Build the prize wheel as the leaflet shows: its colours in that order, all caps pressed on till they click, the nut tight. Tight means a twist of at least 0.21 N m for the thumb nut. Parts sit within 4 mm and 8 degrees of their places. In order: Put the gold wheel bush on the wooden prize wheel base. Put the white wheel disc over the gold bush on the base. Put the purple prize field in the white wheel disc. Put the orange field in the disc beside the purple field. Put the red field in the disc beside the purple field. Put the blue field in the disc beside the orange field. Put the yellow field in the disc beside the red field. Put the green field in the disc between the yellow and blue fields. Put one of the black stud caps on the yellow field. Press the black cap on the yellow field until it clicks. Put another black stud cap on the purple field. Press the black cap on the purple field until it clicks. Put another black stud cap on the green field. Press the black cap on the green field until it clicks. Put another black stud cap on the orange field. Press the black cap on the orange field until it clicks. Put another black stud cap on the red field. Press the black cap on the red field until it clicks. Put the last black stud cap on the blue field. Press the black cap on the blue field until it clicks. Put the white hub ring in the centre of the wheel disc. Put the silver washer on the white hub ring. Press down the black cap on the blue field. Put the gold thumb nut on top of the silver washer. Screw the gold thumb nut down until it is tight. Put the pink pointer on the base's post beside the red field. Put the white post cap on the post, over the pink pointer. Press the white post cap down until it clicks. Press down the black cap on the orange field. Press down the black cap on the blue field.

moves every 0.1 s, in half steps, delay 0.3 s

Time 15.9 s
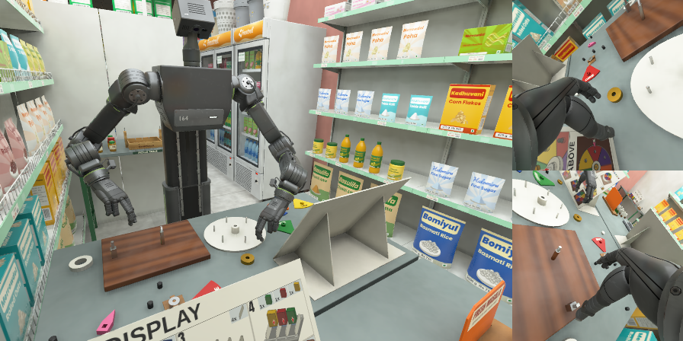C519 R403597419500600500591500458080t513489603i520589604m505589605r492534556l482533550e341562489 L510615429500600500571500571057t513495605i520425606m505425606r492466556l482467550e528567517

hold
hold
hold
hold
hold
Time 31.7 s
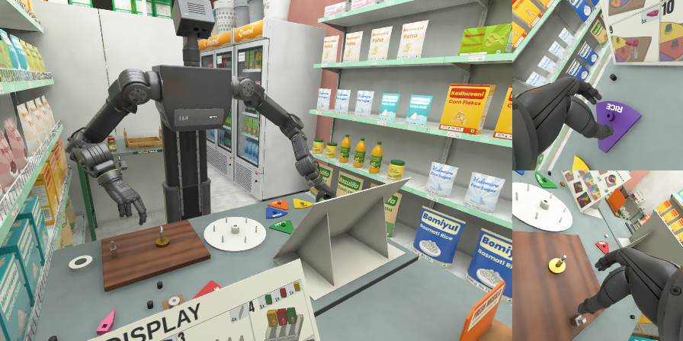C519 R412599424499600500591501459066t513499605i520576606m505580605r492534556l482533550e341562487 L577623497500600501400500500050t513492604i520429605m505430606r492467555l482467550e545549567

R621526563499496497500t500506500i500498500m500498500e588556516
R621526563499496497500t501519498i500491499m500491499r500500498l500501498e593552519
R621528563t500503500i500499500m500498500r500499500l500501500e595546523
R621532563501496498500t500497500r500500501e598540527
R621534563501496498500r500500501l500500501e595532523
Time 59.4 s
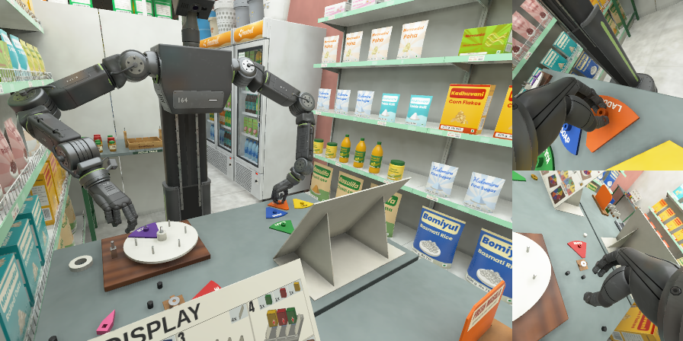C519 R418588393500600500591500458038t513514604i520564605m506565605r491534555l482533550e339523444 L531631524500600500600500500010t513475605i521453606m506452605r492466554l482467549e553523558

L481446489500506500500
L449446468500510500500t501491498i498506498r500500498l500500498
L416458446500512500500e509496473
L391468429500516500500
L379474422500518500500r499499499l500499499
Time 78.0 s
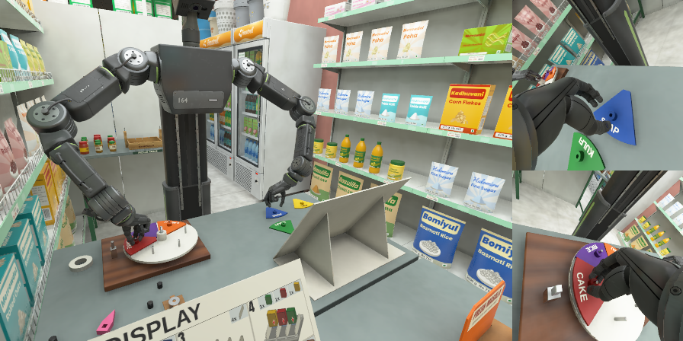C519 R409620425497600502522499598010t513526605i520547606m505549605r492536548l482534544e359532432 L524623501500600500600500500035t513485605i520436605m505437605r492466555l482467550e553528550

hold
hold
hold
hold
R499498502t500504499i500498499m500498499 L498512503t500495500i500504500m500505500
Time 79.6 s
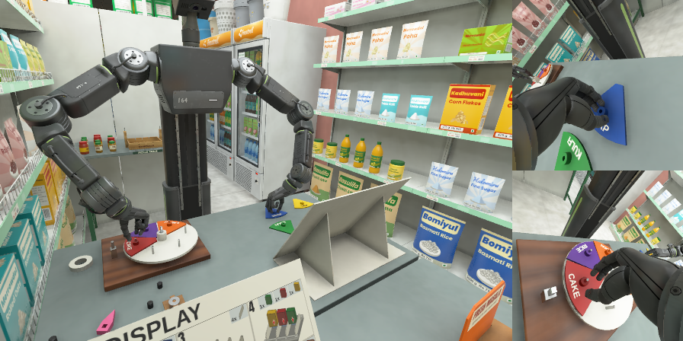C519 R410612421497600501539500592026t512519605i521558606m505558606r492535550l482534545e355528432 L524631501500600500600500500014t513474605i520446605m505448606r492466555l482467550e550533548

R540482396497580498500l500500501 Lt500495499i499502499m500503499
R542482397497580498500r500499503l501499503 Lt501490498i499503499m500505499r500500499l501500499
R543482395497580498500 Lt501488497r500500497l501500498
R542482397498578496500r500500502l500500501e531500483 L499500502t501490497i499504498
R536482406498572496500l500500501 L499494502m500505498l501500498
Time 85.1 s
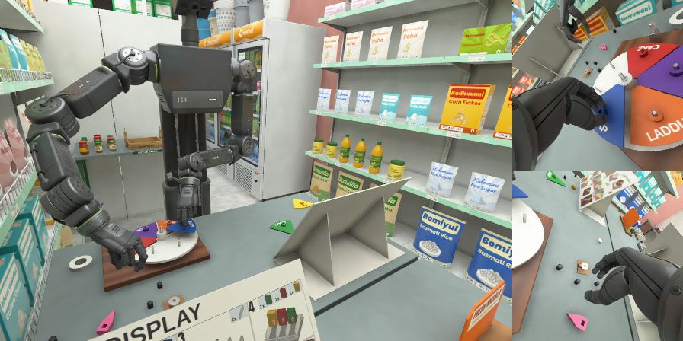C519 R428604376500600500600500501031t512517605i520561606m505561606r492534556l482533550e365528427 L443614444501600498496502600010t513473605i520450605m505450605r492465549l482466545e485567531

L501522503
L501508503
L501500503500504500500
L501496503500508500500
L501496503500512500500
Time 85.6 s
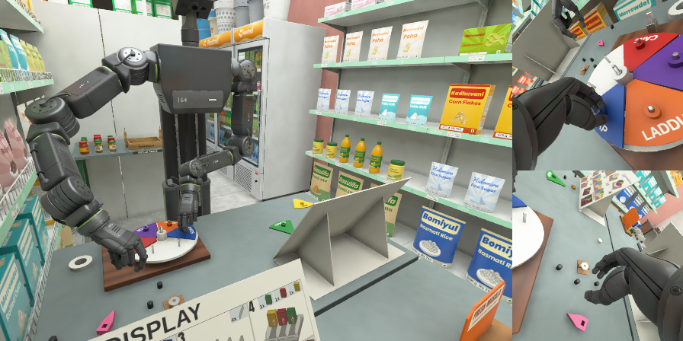C519 R428604376500600500600500501031t512517605i520561606m505561606r492534556l482533550e365528427 L443620444501600498496502600010t513473605i520450605m505450606r492465549l482466545e486567530

L501498503500516500500t501493499i499502500
L501500503498518499500
L501502503498514499500
L501504503
L501506503499504502500
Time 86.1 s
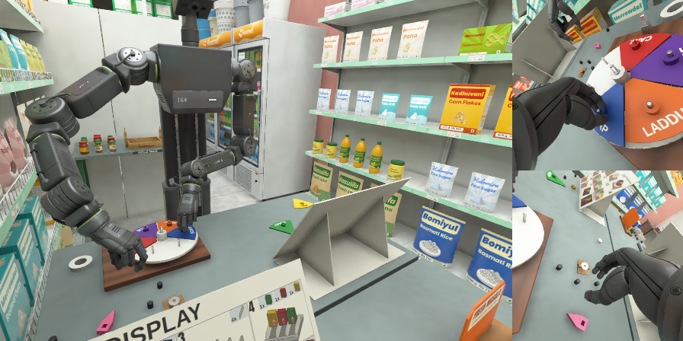C519 R428604376500600500600500501031t512517605i520561606m505561606r492534556l482533550e365528427 L443620444501600498501502600010t513473605i520450605m505450606r492465549l482466545e488567529

Lt499495498
R501498503 L501502503500492500500
L501498503500484500500t499493498i500503499m500506497
L499498502500478500500t499492498r500500499l501499499
L501498503500478500500
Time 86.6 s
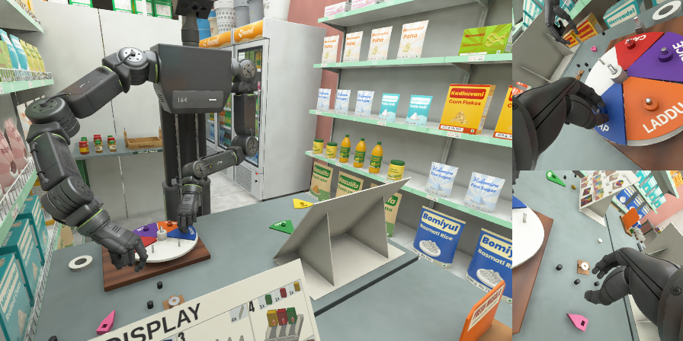C519 R428604376500600500600500501031t512517605i520561606m505561606r492534556l482533550e365528427 L443620444500600498508502600010t514472605i520450606m505450606r492465549l482466545e490567529

L501502503500484500500
L501504503
hold
hold
hold
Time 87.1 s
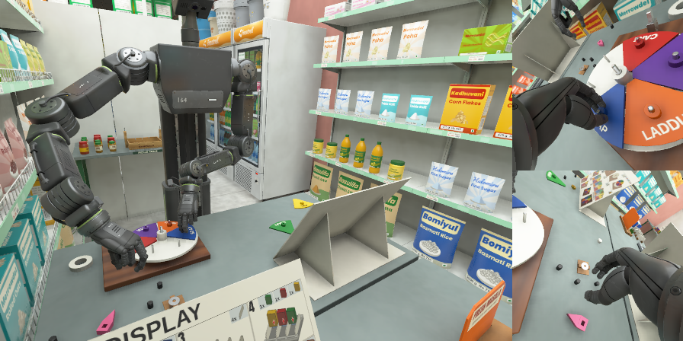C519 R428604376500600500600500501031t512517605i520561606m505561606r492534556l482533550e365528427 L443620444500600498495502600010t513473605i520451605m505450605r492465549l482465544e485567530

hold
hold
L501496503
L501492503
L501488503
L501486503
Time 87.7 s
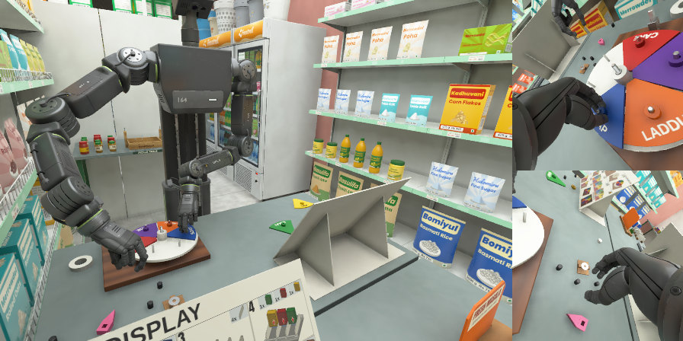C519 R428604376500600500600500501031t512517605i520561606m505561606r492534556l482533550e365528427 L443620444500600499494501600010t512473605i520451605m505450605r492465549l482465544e485567530

hold
Lt501494499i499501500m500505498
Lr500500501
Lt500494498l500501501
Li500502499
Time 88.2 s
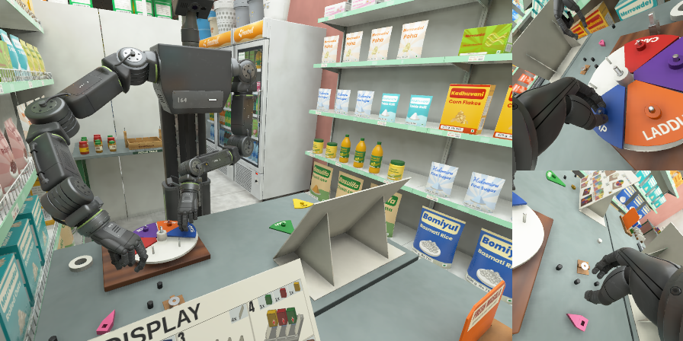C519 R428604376500600500600500501031t512517605i520561606m505561606r492534556l482533550e365528427 L443619444501600498494502600010t513473605i520451605m505450605r492465549l482465544e485567531

hold
hold
hold
hold
hold
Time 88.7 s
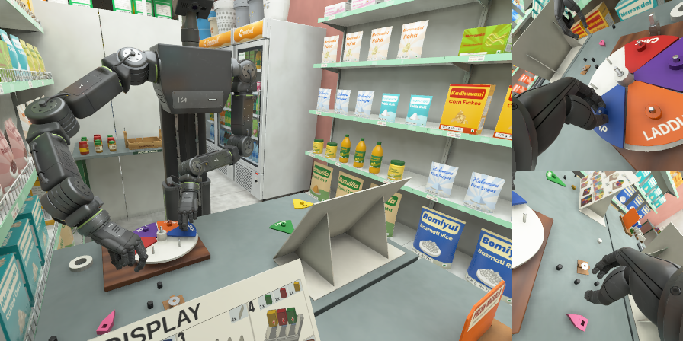C519 R428604376500600500600500501031t512517605i520561606m505561606r492534556l482533550e365528427 L443618444501600498494502600010t513473605i520450605m506450605r492465550l482466545e485567531

L502498501500498500500
hold
L501504503
L501508503497498501500
L501512503
L501510503
L501504503500502500500
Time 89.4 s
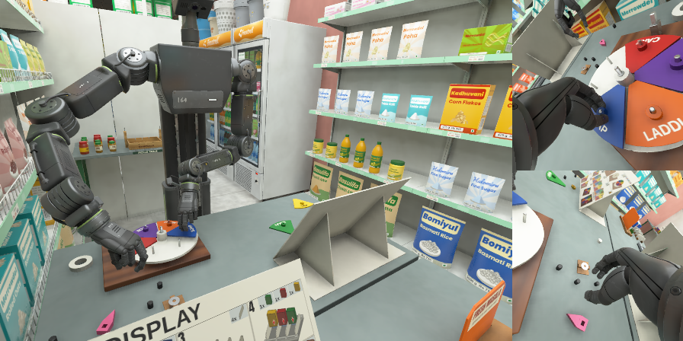C519 R428604376500600500600500501031t512517605i520561606m505561606r492534556l482533550e365528427 L443619444501600498493502600010t513473605i520451605m506450605r492465550l482466545e485567531

L499498502500504500500
L501494503500508500500
L501496503500512500500
L501498503500516500500
L501500503500518500500
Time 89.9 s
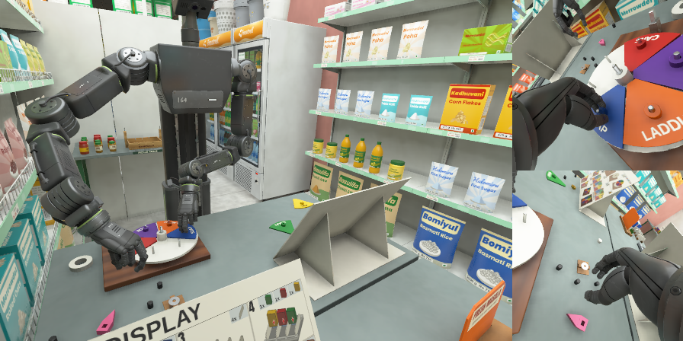C519 R428604376500600500600500501031t512517605i520561606m505561606r492534556l482533550e365528427 L443620444500600498494502600010t513473605i520451605m506450605r492465550l482466545e484567531

L501502503500514500500
L501502503
L501504503
L501502503500500500500
L501500503500492500500
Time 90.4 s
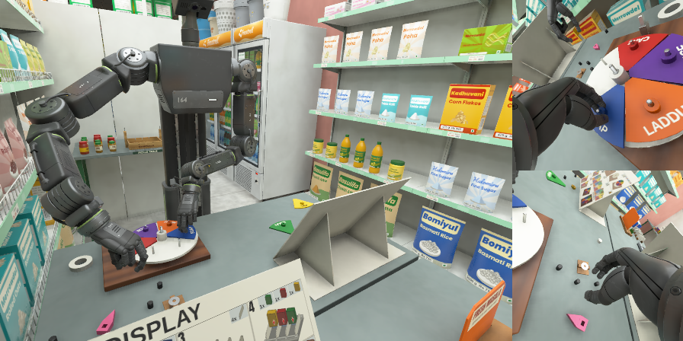C519 R428604376500600500600500501031t512517605i520561606m505561606r492534556l482533550e365528427 L443620444500600498504502600010t513473605i520451605m506450605r492465550l482466545e488567530

L501496503500484500500
L501496503500478500500
L499496502500478500500
L501500503500484500500
L501502503
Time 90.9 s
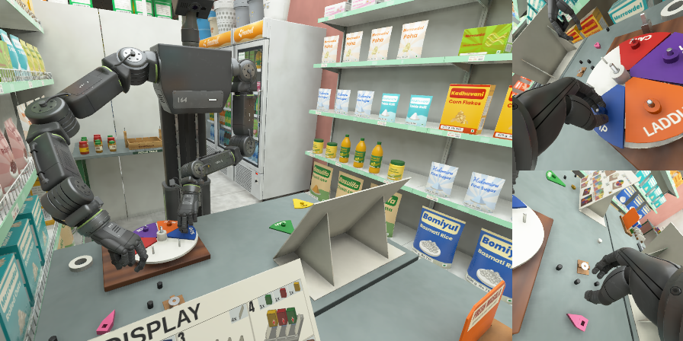C519 R428604376500600500600500501031t512517605i520561606m505561606r492534556l482533550e365528427 L443620444500600498500502600010t513473605i520451605m506450605r492465550l482466545e487567530

L501502503
Le503500495
hold
hold
hold
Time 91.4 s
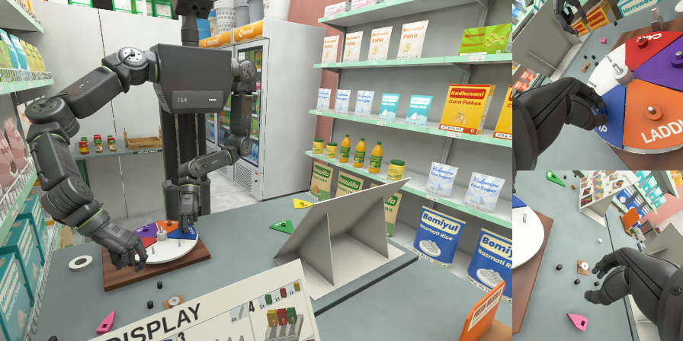C519 R428604376500600500600500501031t512517605i520561606m505561606r492534556l482533550e365528427 L443621444501600498491502600010t513473605i520451605m506450605r492465550l482466545e483567531

hold
Lt500497499i500501500m500502499
L501498503t501500500i500500501m500501500
L501494503t500501500i500499500m500499500
L501488503t500502500i500498500m500498500
L501476503t500502500i500497499m500497500
L501466503t500503500i500497500m500497500
L501472503t500506500i500492500m500493500r500500502l500500501
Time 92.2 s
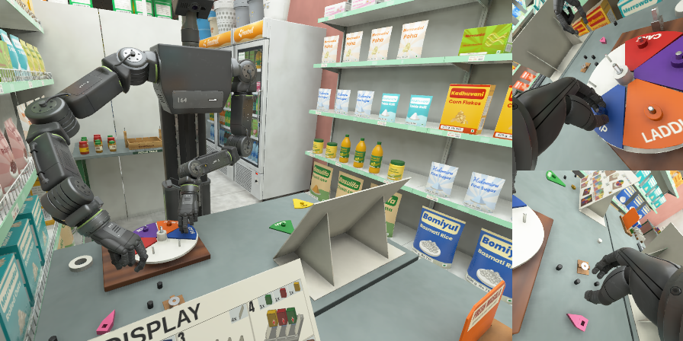C519 R428604376500600500600500501031t512517605i520561606m505561606r492534556l482533550e365528427 L443621444501600498491502600012t513474605i520450606m506449606r492465550l482466545e484567531

Lr500501504l500501503
Ll500501503
Lt499501500r500502503l500501503
Lr500500502
Lr500500502
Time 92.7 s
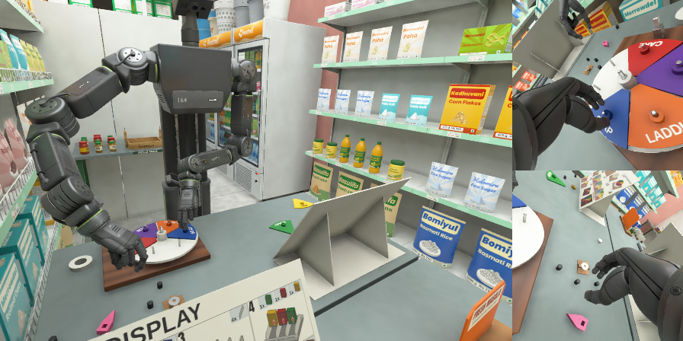C519 R428604376500600500600500501031t512517605i520561606m505561606r492534556l482533550e365528427 L443616444501600498491502600025t513480605i520443605m506442605r492465551l482467546e484567531

R501496503 L501496503l500500501
Re498502499 Le502506497
R501496503e495506497 Le502514497
Re490510497 Le502524497
R501496503e488514497 Le499532497
Re483518497 Le499538497
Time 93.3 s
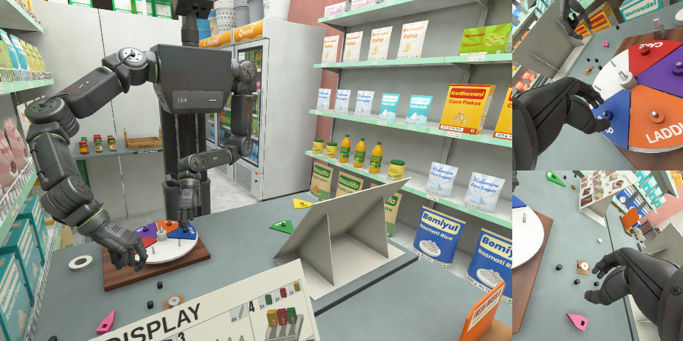C519 R428604376500600500600500501031t512517605i520561606m505561606r492534556l482533550e365528427 L443615444501600498491502600028t512481605i520441605m506441606r492466555l482468550e484568531

Re483522497 Le499544497
Re483526497 Le499548495
Re483528497 Le497552494
Re483530497 Le496554491
Re483530497 Le496554491
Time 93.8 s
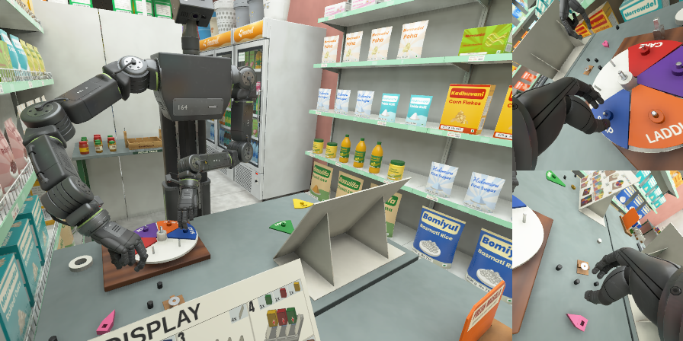C519 R428604376500600499600500501031t512517605i520561606m505561606r492534556l482533550e362531426 L443615444501600498491502600028t512481605i520441605m506441606r492466555l482468550e484574531

Re485530498 Le495554488
R501498503e488530497 Le495550488
Re489528498 Le493546489
Re492524498 L499500502e484540495
Re494520499 Le472532504
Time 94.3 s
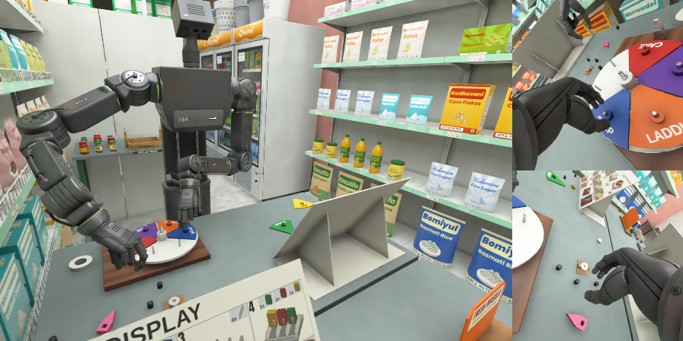C519 R428604376500600499600500501031t512517605i520561606m505561606r492534556l482533550e358536426 L443615444501600498491502600028t512481605i520441605m506441606r492466555l482468550e484585530

R501500503 L501502503500498500500e469524510
Le474516508
hold
hold
hold
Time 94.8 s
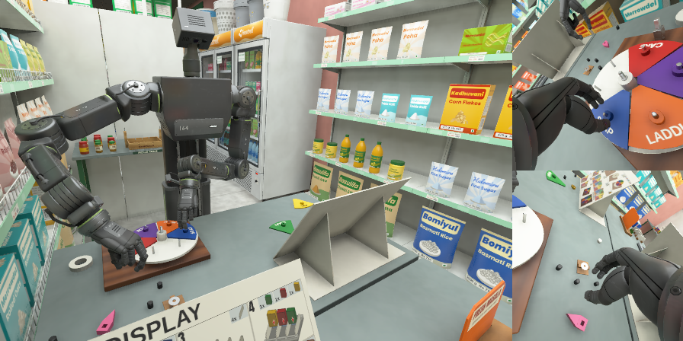C519 R428604376500600499600500501031t512517605i520561606m505561606r492534556l482533550e356541426 L443615444500600498491502600028t512481605i520441605m506441606r492466555l482468550e481593530

hold
L499478502e456496516
L499472502e445494519
Le453494517
hold
L502496504
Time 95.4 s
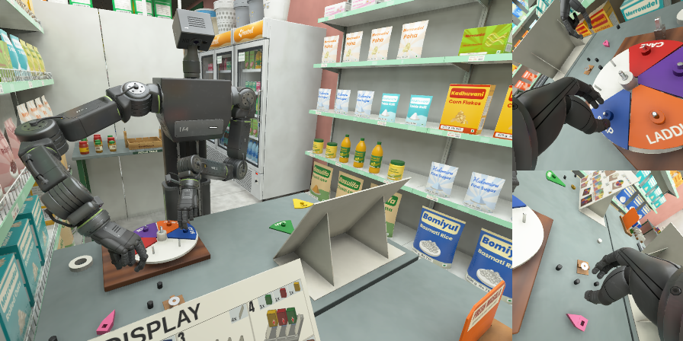C519 R428604376500600500600500501031t512517605i520561606m505561606r492534556l482533550e355542425 L443615444501600498490502600028t512481605i520441605m506441606r492466555l482468550e477594531

hold
hold
hold
L519492516t500504500i499496500m500496500e494500518
L543486530500502500500e493502540
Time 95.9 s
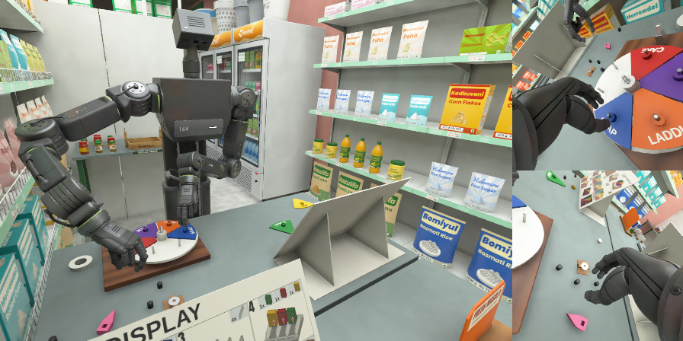C519 R428604376500600500600500501031t512517605i520561606m505561606r492534556l482533550e356542425 L443612444500600498490502600028t512481605i520441605m506441606r492466555l482468550e472593533

L570488547e510504559
L590494564i500499500
L604502577500502500500
L612508582
L615510585501504498500
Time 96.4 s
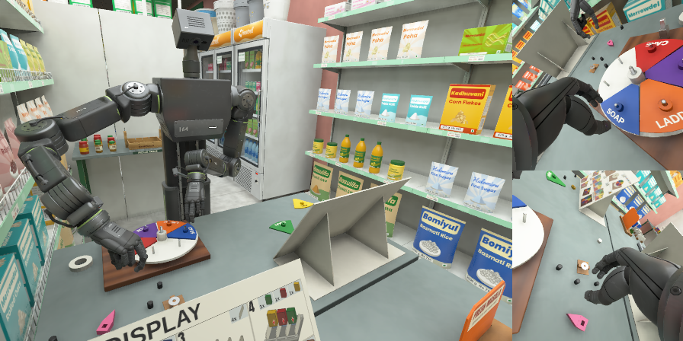C519 R428604376501600500600500501031t512517605i520561606m505561606r492534556l482533550e356542425 L450611449500600498491502600035t512484605i520437605m506437606r492466555l482468550e472593538

L618510587
L618510587
L618512587501502498500
L618512587
L618512587502504501500
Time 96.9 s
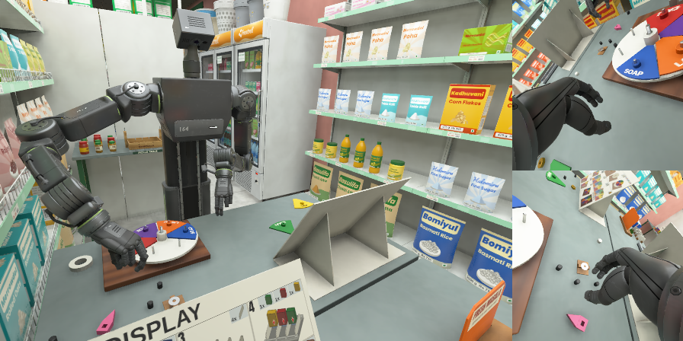C519 R428604376500600500600500501031t512517605i520561606m505561606r492534556l482533550e356542425 L472612465500600498493502600035t512485605i520437605m506437606r492466555l482468550e487593557

L618512587
L619512586501504498500
L619510586
L617510585501502498500
L616510586
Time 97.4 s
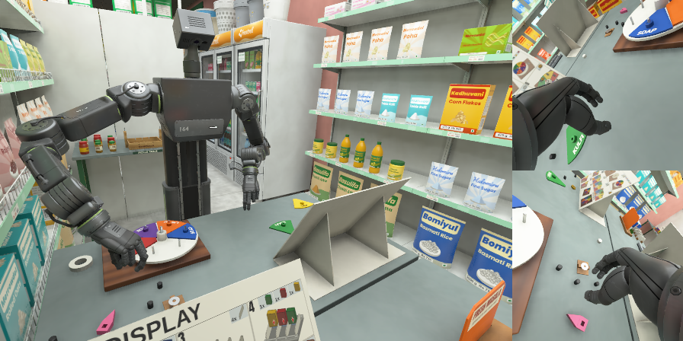C519 R428604376500600500600500501031t512517605i520561606m505561606r492534556l482533550e356542425 L497615483500600499495501600035t512485605i520437605m506437606r492466555l482468550e508581578

L617510585500502500500
L617510585500504500500
L616510584e556372523
L617512582501504498500e520410525
L617512582e479460532
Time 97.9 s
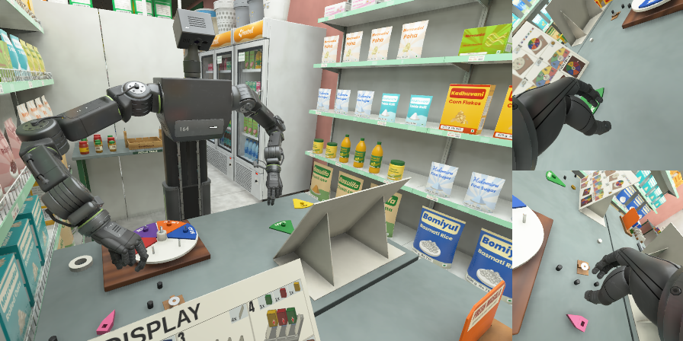C519 R428604376500600500600500501031t512517605i520561606m505561606r492534556l482533550e356542425 L521618500500600499497501600035t512485605i520437605m506437606r492466555l482468550e526555594

L620514584e460492532
L618516583501500498500e454516527
L606518573501502498500e453540517
L586516559e456552509
L554512538e468542502
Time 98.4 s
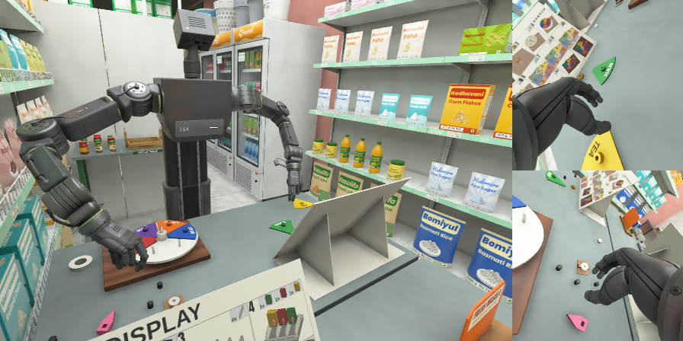C519 R428604376500600500600500501031t512517605i520561606m505561606r492534556l482533550e356542425 L545620516500600500499500600035t512485605i520437605m506437606r492466555l482468550e530537600

hold
hold
hold
hold
hold
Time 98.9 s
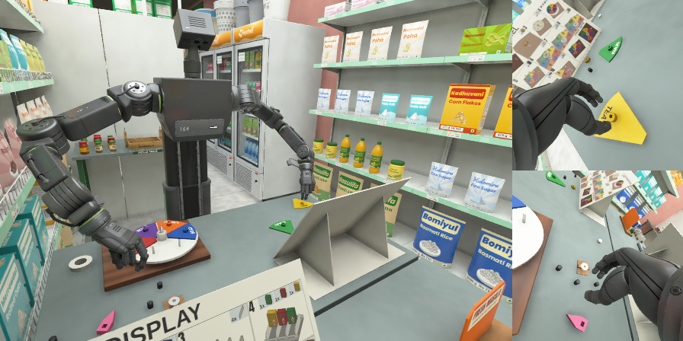C519 R428604376500600500600500501031t512517605i520561606m505561606r492534556l482533550e356542425 L558623525500600500500500600035t512485605i520437605m506437606r492466555l482468550e523545602

hold
hold
hold
L497500501
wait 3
L496514502t500494500i500505500m499506500e489520498
L495528504e480536495
L495538504t500494500i500505500m500506500e480542491
L495536504t500495500i500506500m500506500
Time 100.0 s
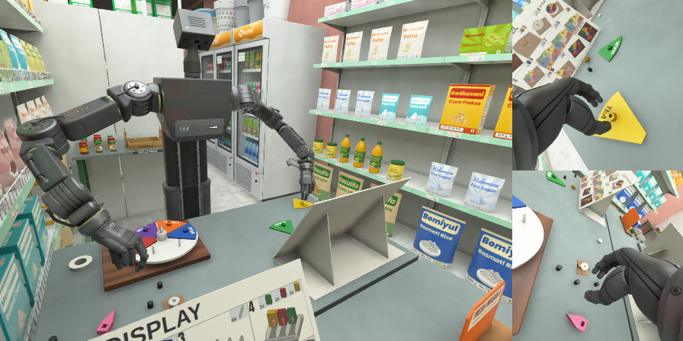C519 R428604376500600500600500501031t512517605i520561606m505561606r492534556l482533550e356542425 L558623525500600500500500600035t512485605i520437605m506437606r492466555l482468550e523545602

L497530501t500495500i500506500m500506500
L497520501t500495500i500506500m500506500
L499512502t500495500i500506500m500506500
Lt500495500i500506500m500506500
Lt500499500i500506500m500501500
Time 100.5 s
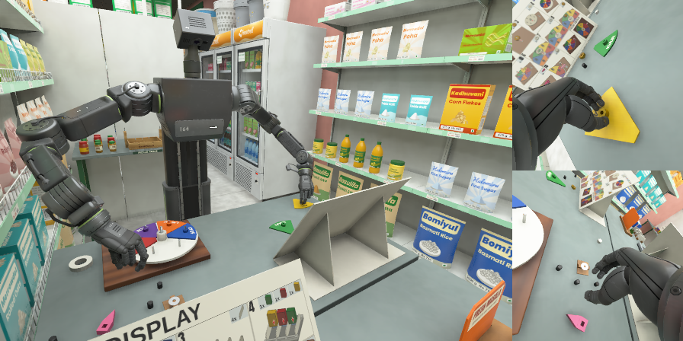C519 R428604376500600500600500501031t512517605i520561606m505561606r492534556l482533550e356542425 L558630526500600500500500600017t512476605i520446606m505447606r492466555l482468550e520551600

Lt500496499i500502499m500503499
Lt501490497i499503498m500504497r500500498l501499499
Lt501489497m500505498l501500498
Lt501490497r500500497
Ll500500498
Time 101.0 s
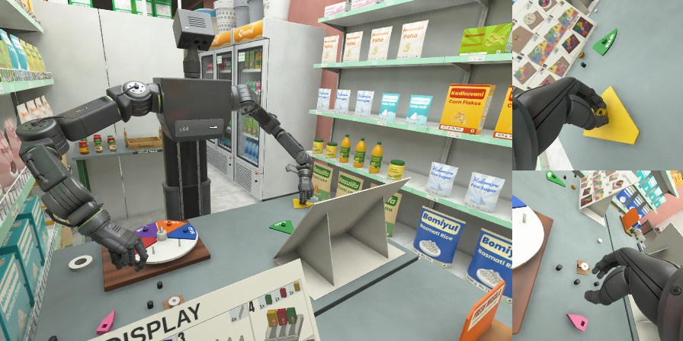C519 R428604376500600500600500501031t512517605i520561606m505561606r492534556l482533550e356542425 L558631526500600500500500600011t512475605i520451606m505450606r492466555l482468550e520552600

Li499504499r500500498l500500498
hold
L499494502r500500498l500500498
L497484501
L491464495500502500500r499500498l500499498e486500508
L480448486500504500500t500492498i500503499r499499498e470514508
L452450463500506500500t500494498m500504498e463526504
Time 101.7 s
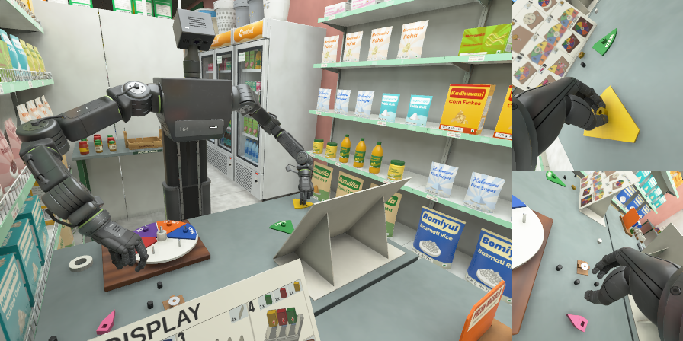C519 R428604376500600500600500501031t512517605i520561606m505561606r492534556l482533550e356542425 L558630526500600500500500600010t513473605i520451605m505450606r492466551l482467546e520552600

L424460440500508500500t500493498r500499500l500499500e472528496
L403472420500510500500t500494498i499502499
L392478412498510499500t500493498l500500501
L388480410497510501500t500492498i499503499m499505498
L387478409497512501500t500491498
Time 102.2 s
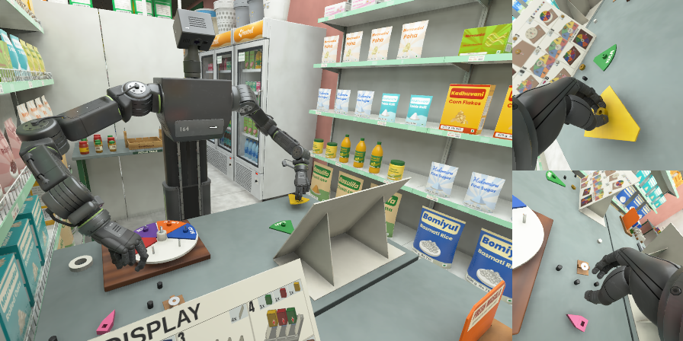C519 R428604376500600500600500501031t512517605i520561606m505561606r492534556l482533550e356542425 L551623521500600500503500600010t513473605i520451605m506450606r491465549l482466544e515554601

L387478409499512502500r500500499l500500499e504556454
L388478407499512502500m500505498
L389480408499512502500
L389478408497512501500r500499499
L387478409497512501500
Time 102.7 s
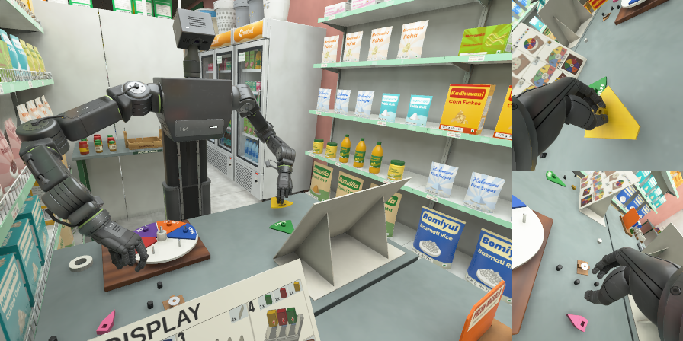C519 R428604376500600500600500501031t512517605i520561606m505561606r492534556l482533550e356542425 L527619500501600500511499599010t513473605i520451605m505450606r492465549l482466545e514563595

L387478409499512502500e462584402
L387478409499512502500
L387480409499512502500e467568386
L387478409499512502500e495550381
L388480410498512499500e503540376
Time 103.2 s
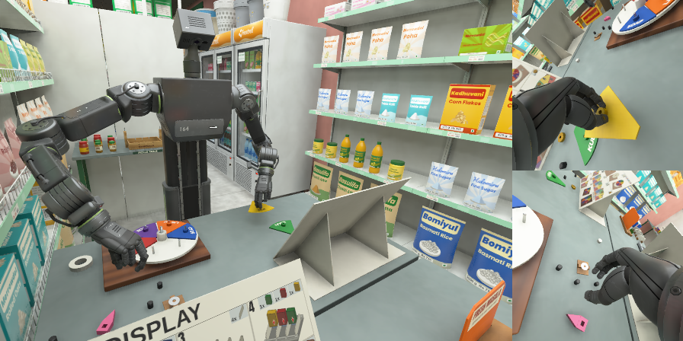C519 R428604376500600500600500501031t512517605i520561606m505561606r492534556l482533550e356542425 L507615483500600500518500598010t513473605i520451605m505450606r492464548l482466544e510579580

L390480411498512499500
L390480411499512502500
L388478410499512502500e470520369
L387478409499512502500e501502359
L388480410499512502500e519486352
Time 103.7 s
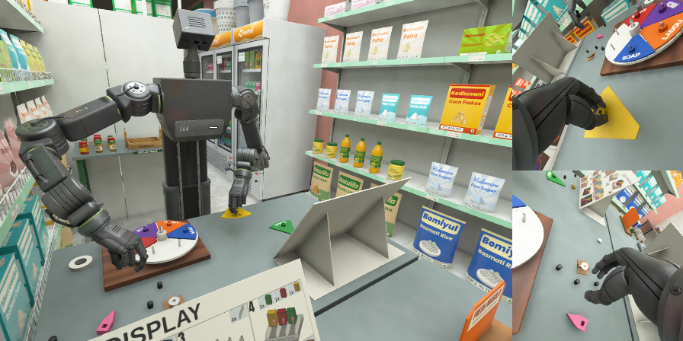C519 R428604376500600500600500501031t512517605i520561606m505561606r492534556l482533550e356542425 L484611464501600500526500597010t513473605i520451605m505450606r492464548l482466544e506590555

L390482411499512502500e512476352
L390484411499512502500t499492498e503466351
L389486412499512502500e496454352
L387488411499512502500e491442353
L390492411499512502500e482430355
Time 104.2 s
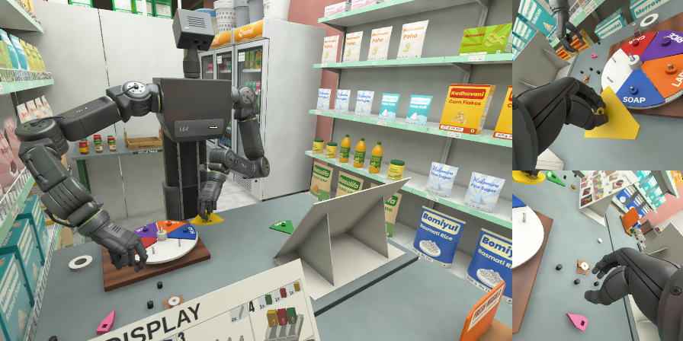C519 R428604376500600500600500501031t512517605i520561606m505561606r492534556l482533550e356542426 L461607445500600500534500594010t513473605i520451605m505450606r492464548l482466544e504591527

L390496411499512502500e472420361
L394500413499510502500e461414373
L413516426499508502500e460422398
L434530446499506502500e466436427
L465530468e480460458
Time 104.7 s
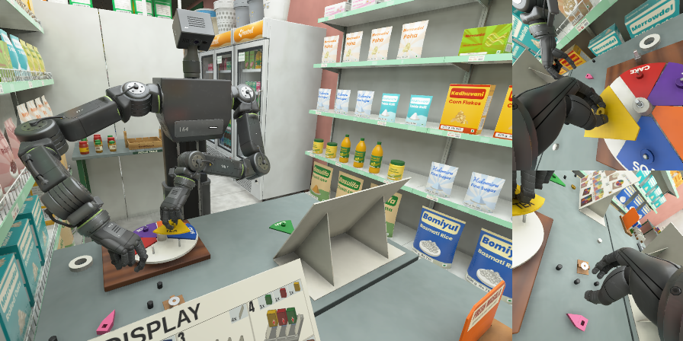C519 R428604376500600500600500501031t512517605i520561606m505561606r492534556l482533550e355542426 L436606424501600500542499591010t513473605i520451605m505450606r492464548l482466544e501580497

L485518486
hold
hold
hold
hold
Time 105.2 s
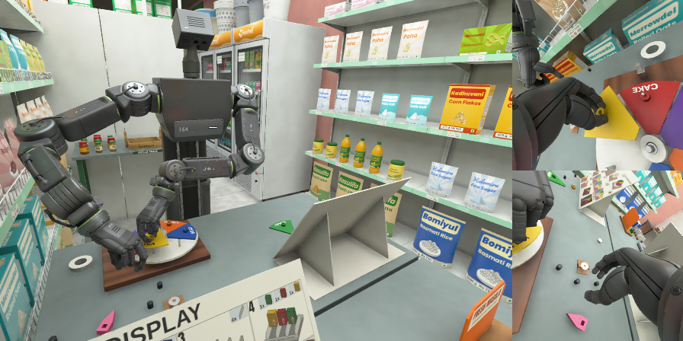C519 R428604376500600500600500501031t512517605i520561606m505561606r492534556l482533550e355542426 L425610415501600500545500589010t513473605i520451605m505450606r492464548l482466544e495568483

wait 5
L502498504
hold
hold
hold
L503504502500514500500e512486491
L506512501500524500500e521476484
L508518502500522500500e520478486
